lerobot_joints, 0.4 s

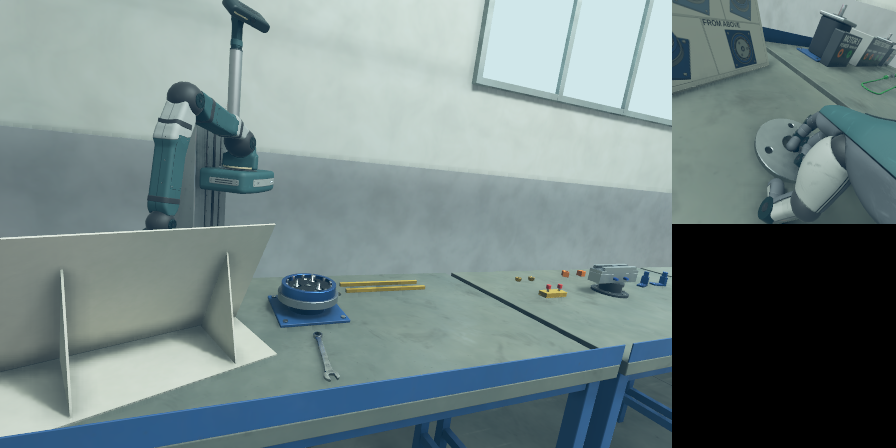R joints 92 68 103 -34 33, 70 -571 -2, 32 -19 -93, -47 -88 2, 25, tips 16 19 106, 16 75 107, 6 43 74. Torso joints 828. Base. Camera 679 -1280 404, -17 97 -18, 98 19 10
{"j1.pos": 92.1, "j2.pos": 67.5, "j3.pos": 102.8, "j4.pos": -33.6, "j5.pos": 33.4, "grip.pos": 26, "thumb_x.pos": 16.1, "thumb_y.pos": 19.1, "thumb_z.pos": 106.4, "index_x.pos": 16.4, "index_y.pos": 74.7, "index_z.pos": 107.5, "middle_x.pos": 6.5, "middle_y.pos": 43.4, "middle_z.pos": 74.5, "t1.pos": 827.6, "forward.pos": 0.0, "left.pos": 0.0, "turn_left.pos": 0.0}

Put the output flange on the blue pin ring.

{"j1.pos": 92.2, "j2.pos": 67.7, "j3.pos": 102.6, "j4.pos": -33.5, "j5.pos": 33.2, "grip.pos": 19, "thumb_x.pos": 17.1, "thumb_y.pos": 23.1, "thumb_z.pos": 106.4, "index_x.pos": 16.7, "index_y.pos": 71.6, "index_z.pos": 107.5, "middle_x.pos": 6.5, "middle_y.pos": 43.4, "middle_z.pos": 74.4, "t1.pos": 827.5, "forward.pos": -0.1, "left.pos": 0.0, "turn_left.pos": 0.0}
